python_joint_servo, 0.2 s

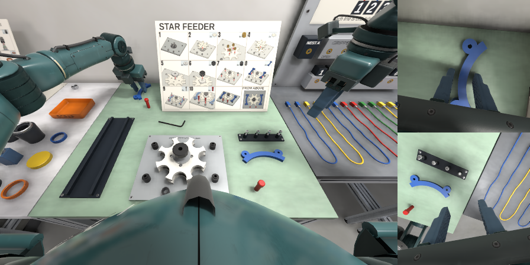R joints 106 66 -80 116 107 -108 18, 373 -289 161, 1 1 -100, 58 -82 0, 49. L joints 92 27 -98 46 93 -70 10, 686 270 16, 30 -4 -95, -16 -99 -1, 32. Torso joints 246. Base. Head 0 49. Camera 107 0 371, 66 0 -75, 0 -100 0
right.servo_j([1.855, 1.154, -1.394, 2.021, 1.872, -1.893, 0.314])
right.gripper.move(0.049)
left.servo_j([1.614, 0.480, -1.710, 0.809, 1.620, -1.214, 0.178])
left.gripper.move(0.032)
torso.move(0.246)
base.move(0.000, 0.000, 0.000)
head.move(0.001, 0.850)

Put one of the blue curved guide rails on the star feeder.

left.servo_j([1.614, 0.480, -1.709, 0.810, 1.620, -1.214, 0.179])
left.gripper.move(0.007)
head.move(-0.001, 0.848)
